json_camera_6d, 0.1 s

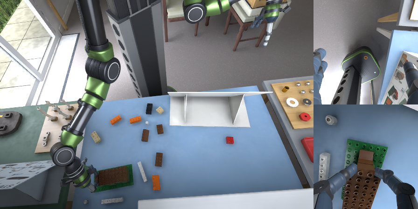R -282 337 759, 10 49 87, -44 -76 48, 65, tips 0 -22 146, 12 100 131, -12 19 149. L 521 -356 849, 10 50 86, 4 86 -51, 126, tips 0 75 145, 12 -74 147, -12 -74 147. Base. Camera 863, -10 -50 -86
{"right": {"position": [-0.282, 0.337, 0.759], "rotation": [-0.891, 0.431, -0.143, -0.444, -0.759, 0.476], "gripper": 0.065, "thumb": [0.000, -0.022, 0.146], "index": [0.012, 0.100, 0.131], "middle": [-0.012, 0.019, 0.149]}, "left": {"position": [0.521, -0.356, 0.849], "rotation": [0.994, -0.082, -0.068, 0.036, 0.859, -0.510], "gripper": 0.126, "thumb": [0.000, 0.075, 0.145], "index": [0.012, -0.074, 0.147], "middle": [-0.012, -0.074, 0.147]}, "base": [0.000, 0.000, 0.000]}

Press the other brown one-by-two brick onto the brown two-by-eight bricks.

{"right": {"position": [-0.281, 0.339, 0.763], "rotation": [-0.891, 0.431, -0.142, -0.444, -0.760, 0.475], "gripper": 0.050, "thumb": [0.000, -0.009, 0.142], "index": [0.012, 0.100, 0.131], "middle": [-0.012, 0.000, 0.142]}, "left": {"position": [0.521, -0.356, 0.849], "rotation": [0.994, -0.082, -0.068, 0.036, 0.859, -0.511], "gripper": 0.126, "thumb": [0.000, 0.075, 0.145], "index": [0.012, -0.074, 0.147], "middle": [-0.012, -0.074, 0.147]}, "base": [0.000, 0.000, 0.000]}
